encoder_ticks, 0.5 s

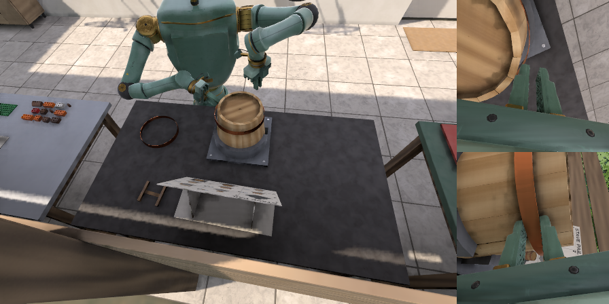R joints 64 33 -80 130 15 -56 -14, 458 52 195, 62 75 -25, 17 18 97, 20. L joints 125 46 -99 104 -113 124 -127, 466 231 283, -7 8 -99, -61 78 10, 11. Torso joints 269. Base. Camera 1195 76 943, -53 0 -85, 10 99 -6
2781,2428,1137,3531,2223,1413,1893,20,3470,2566,916,3236,757,3456,605,11,269,0,0,2048

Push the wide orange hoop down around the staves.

2715,2430,1125,3487,2121,1479,1887,0,3470,2564,916,3234,758,3457,604,11,269,0,0,2048
